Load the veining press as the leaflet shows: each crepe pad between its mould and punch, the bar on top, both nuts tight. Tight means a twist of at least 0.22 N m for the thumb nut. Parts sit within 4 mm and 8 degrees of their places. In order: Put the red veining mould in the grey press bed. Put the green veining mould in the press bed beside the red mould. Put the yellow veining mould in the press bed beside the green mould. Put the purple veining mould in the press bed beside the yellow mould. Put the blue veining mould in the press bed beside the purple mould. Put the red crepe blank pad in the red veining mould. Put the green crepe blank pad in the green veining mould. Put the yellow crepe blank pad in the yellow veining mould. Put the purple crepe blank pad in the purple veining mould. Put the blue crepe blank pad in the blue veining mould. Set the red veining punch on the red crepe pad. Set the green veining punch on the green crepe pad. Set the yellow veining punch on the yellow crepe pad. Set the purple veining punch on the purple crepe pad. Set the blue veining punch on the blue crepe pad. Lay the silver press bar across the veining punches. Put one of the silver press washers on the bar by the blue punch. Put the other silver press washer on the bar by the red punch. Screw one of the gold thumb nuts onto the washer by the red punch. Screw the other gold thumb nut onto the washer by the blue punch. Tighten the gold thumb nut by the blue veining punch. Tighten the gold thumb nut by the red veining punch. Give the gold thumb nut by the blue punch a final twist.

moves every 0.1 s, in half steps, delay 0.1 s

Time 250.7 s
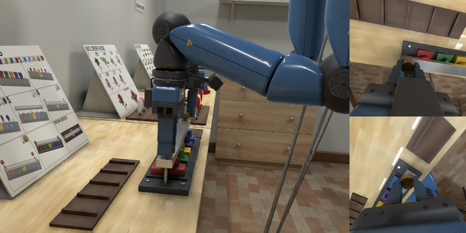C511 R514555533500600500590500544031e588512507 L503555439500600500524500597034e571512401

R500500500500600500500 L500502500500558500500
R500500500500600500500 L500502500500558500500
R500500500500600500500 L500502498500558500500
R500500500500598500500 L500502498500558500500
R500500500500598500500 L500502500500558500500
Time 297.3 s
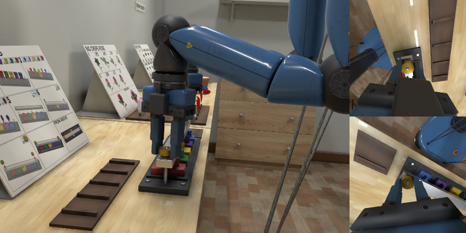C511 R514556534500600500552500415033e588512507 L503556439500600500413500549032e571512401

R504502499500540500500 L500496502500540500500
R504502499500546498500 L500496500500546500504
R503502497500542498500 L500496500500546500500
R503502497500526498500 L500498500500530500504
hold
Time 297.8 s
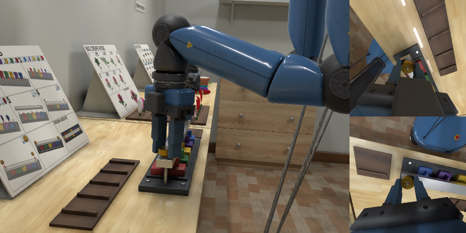C511 R514556534500600500521500402033e588512507 L503556439500600500435500576034e571512401

hold
hold
hold
R503502497500520500500 L500498500500520500500
R504502499500540500500 L500498500500540500500
R503502497500546498500 L500498500500546500500
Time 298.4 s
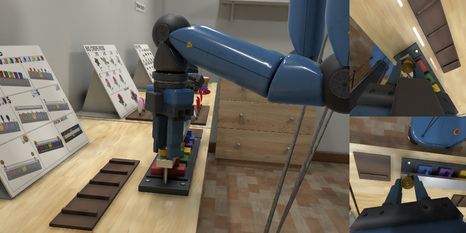C511 R514556534499600500510500401033e588512507 L503556439500600500444500583033e571512401

R502502498500544498500 L500498500500542500504
R502502498500528498500 L500498500500524500504
L500498500500508500500
hold
hold
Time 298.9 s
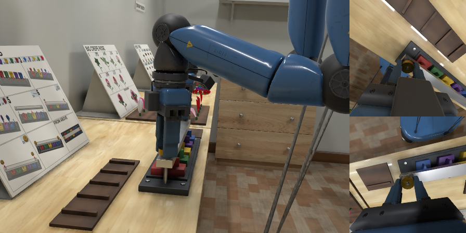C511 R514556534500600500485500401033e588512508 L503556439500600500464500593031e571512401

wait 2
R502502498500520500500 L500498500500522500500
R502500498500540500500 L500500500500542500500
R502500498500546500500 L500500500500548500500
R502500498498542500500 L502500498500544500504
R502500498498526500500 L502500498500528500500
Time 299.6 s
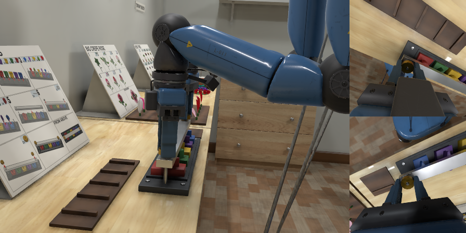C511 R514556534500600500459500409033e588512507 L503556439500600500491500600034e571512401

R501500496500510500500 L502500498500512500500
hold
hold
hold
hold
R502500498500520498500 L502500500500520500500
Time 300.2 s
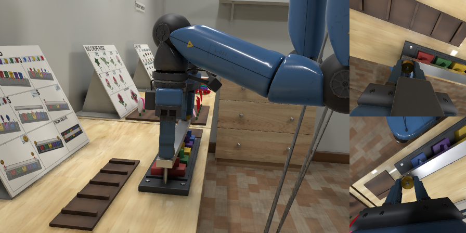C511 R514556534500600500452500412033e588512507 L503556439500600500499500600033e571512401

R502500498500540500500 L502500500500540500500
R503502497500546500500 L500498500500546500500
R501502496498544500500 L500498500500542500500
R502502498498528500500 L500498500500526500500
R500502498 L498498500500508500504
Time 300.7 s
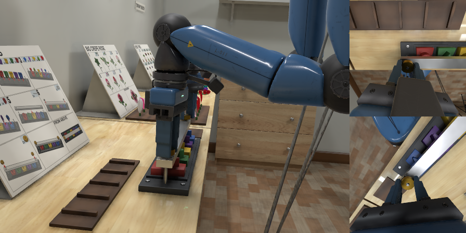C511 R514556534500600500425500434033e588512507 L503556439500600500534500594032e572512401

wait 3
L498498500500500500504
hold
hold
R500502498500500500490 L498498500500500500490
hold
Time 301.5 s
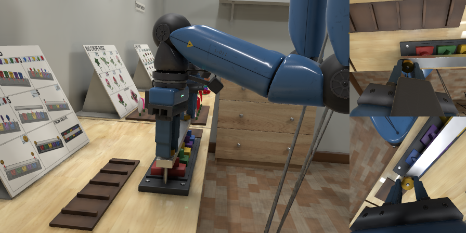C511 R514556534500600500425500434033e588512507 L503556439500600500534500594031e571512401

hold
hold
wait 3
R500502498500510498500 L498500500500502500500
R498502498500520498500 L498500500500506502500
R498502498500522500500 L498500500500510502500
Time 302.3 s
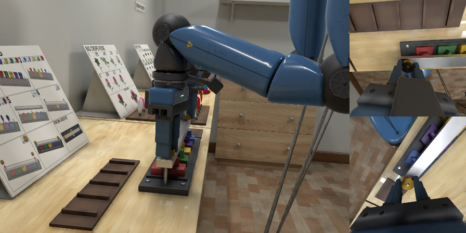C511 R514556533500600500420500440032e588512507 L503556439500600500535500594031e571512401

R498500498500522500500 L498500500500512500500
hold
R498500498
hold
hold
R498500498498510502500
